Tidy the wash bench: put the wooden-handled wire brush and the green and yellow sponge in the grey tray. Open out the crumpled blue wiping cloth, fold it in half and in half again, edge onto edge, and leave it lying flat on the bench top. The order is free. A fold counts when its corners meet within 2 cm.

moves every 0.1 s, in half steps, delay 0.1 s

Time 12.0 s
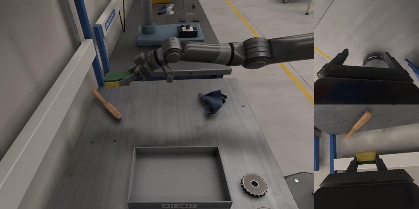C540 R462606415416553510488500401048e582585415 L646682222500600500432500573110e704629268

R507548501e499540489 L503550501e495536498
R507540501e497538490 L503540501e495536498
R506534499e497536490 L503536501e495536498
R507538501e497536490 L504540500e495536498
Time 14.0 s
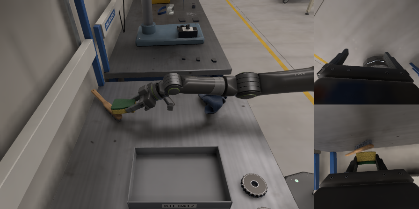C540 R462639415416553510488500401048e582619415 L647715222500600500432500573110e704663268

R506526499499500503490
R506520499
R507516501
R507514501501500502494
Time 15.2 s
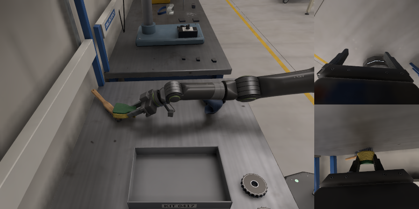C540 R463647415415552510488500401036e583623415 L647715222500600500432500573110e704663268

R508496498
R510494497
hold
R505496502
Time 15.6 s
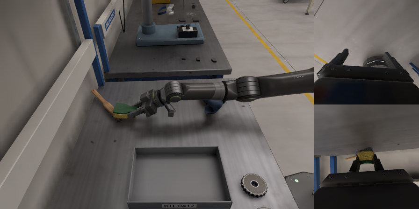C540 R463647414415552510488500401036e583624416 L647715222500600500432500573110e704663268

hold
hold
R513496495499500494500
R524496489498500488500
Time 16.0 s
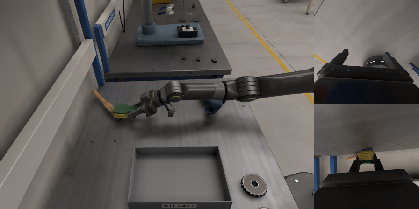C540 R463647414416553510488500401036e583624416 L647715222500600500432500573110e704663268

R531496485499500485500
R537498484499498485500
R541498482497498486500
R542498481498496488500
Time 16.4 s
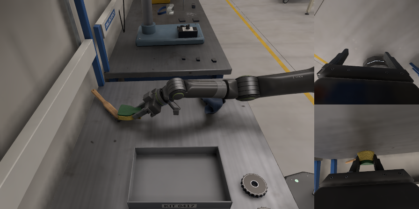C540 R469647411422562509489500401036e584625418 L647715222500600500432500573110e704663268

R542500481500496487500
R543498483500496487500
R544496485499494489500
R545498487499494489500
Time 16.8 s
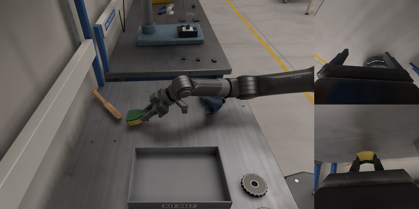C540 R478647407428569506492500400036e586628424 L647715222500600500432500573110e704663268

R546498489499494489500
R544498489499494489500
R545498491499494489500
R545498491499494489500
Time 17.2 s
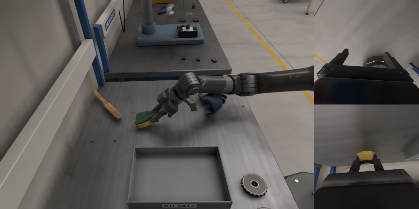C540 R488647404434575502497500400036e588629430 L647715222500600500432500573110e704663268

R545496494500496491500
R545498496500496491500
R545498496500496491500
R547498495500494491500
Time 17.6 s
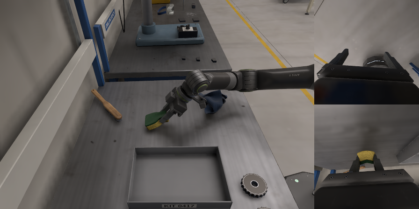C540 R497647403439579500500500400036e591628437 L647715222500600500432500573110e704663268

R545498496500496491500
R540496499501496493500
R525496500500498496500
hold
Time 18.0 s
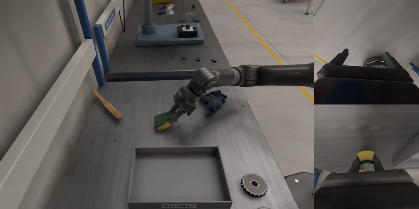C540 R506647402444583498503500400036e593627443 L647715222500600500432500573110e704663268

hold
hold
hold
R504498500
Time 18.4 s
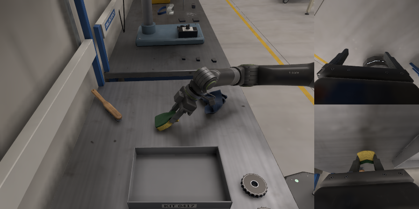C540 R506647402444583498503500400036e593626444 L647715222500600500432500573110e704663268

R495496498500500504500
R476494497500502513500
R458492493499504523500
R448494492500506530500
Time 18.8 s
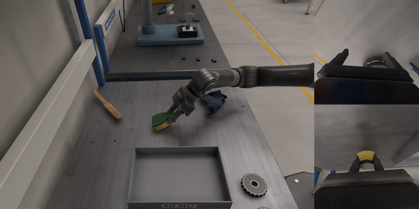C540 R502647402439579499502500400036e593627442 L647715222500600500432500573110e704663268

R437496489499508532500
R423500485499510532500
R415506482501510531500
R414512481503510530500
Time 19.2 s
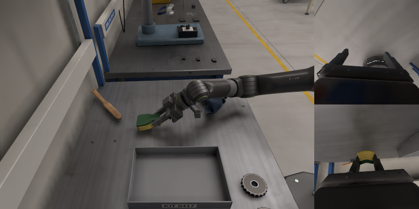C540 R486647399422563503496499400036e591634433 L647715223500600500432500573110e704663268

R423512485503510526500
R440510490502508520500
R452506496502504512500
R462504500502504508500
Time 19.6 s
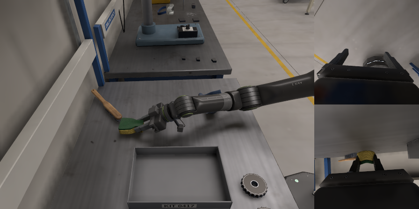C540 R469651396413549509490500401036e587636416 L646715222500600500432500573110e704663268

R465502503
R468502504500502504500
R481500508
R503498514499504503500
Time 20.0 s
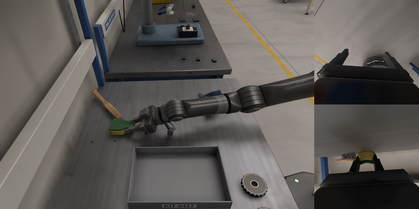C540 R461652396412546511488500401036e582627403 L647715222500600500432500573110e704663268

R518496520498506501500
R520496521
R520496521500504500500
R521496523499508498500
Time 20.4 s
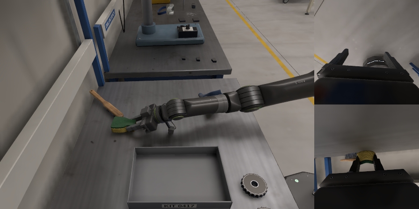C540 R463652400412546513485500401036e583629406 L647715223500600500432500573110e704663268

R520496523501508497500
R520496523502506499500
R517496518500504500500
R512498509
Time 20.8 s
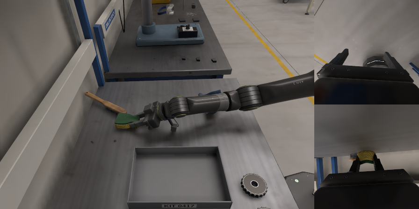C540 R466652405413547518480500402036e585632412 L647715222500600500432500573110e704663268

hold
R504496500
hold
hold
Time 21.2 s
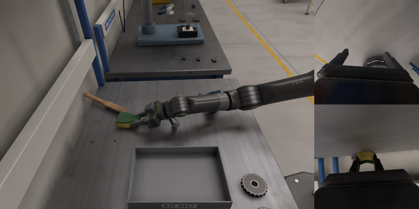C540 R466652406414547518480500402036e585633413 L647715222500600500432500573110e704663268

R496496500500498500500
R487496500501496502500
R480496502499496503500
R485496506
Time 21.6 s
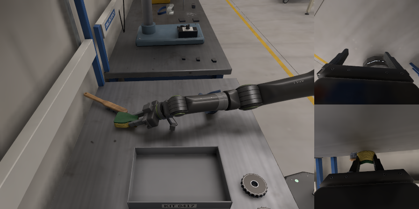C540 R464652406413547516482500402036e584631411 L647715222500600500432500573110e704663268

R503496514500502500500
R522496520500504500500
R530496525500504500500
R530496525500504500500
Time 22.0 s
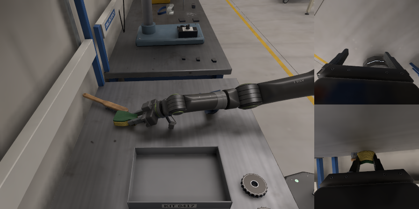C540 R464652409413547517480500402036e584630412 L647715222500600500432500573110e704663268

R529496523500504500500
R529496523500504500500
R526498522
R523496522
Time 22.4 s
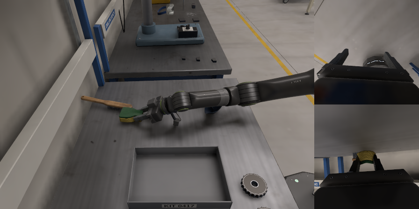C540 R470652414414547520478500403036e587635421 L647715222500600500432500573110e704663268

R515496515
hold
hold
hold
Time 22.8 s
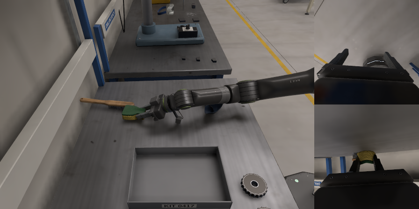C540 R471652417414547520478500403036e589636426 L647715222500600500432500573110e704663268

R504496500
hold
R508486489500498496500
R510466467498494492500
